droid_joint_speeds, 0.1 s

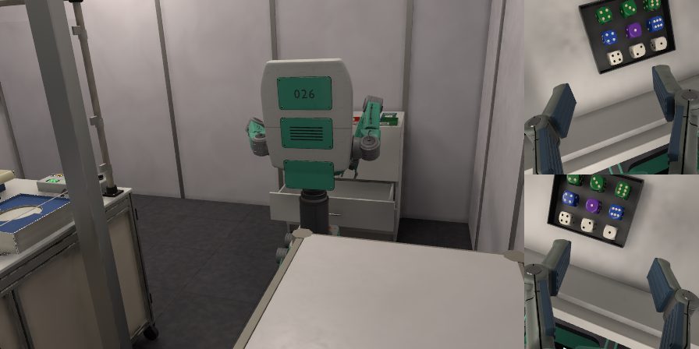R joints 120 -1 17 103 -40 -1 46, 524 -117 567, 24 27 -93, 4 -96 -27, 70. L joints 96 29 58 101 -102 -41 76, 529 113 566, 23 -28 -93, -9 -96 27, 69. Torso joints 66. Base. Camera -2207 -474 1594, 89 31 -34, 31 -95 -6

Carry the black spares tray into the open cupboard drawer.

done
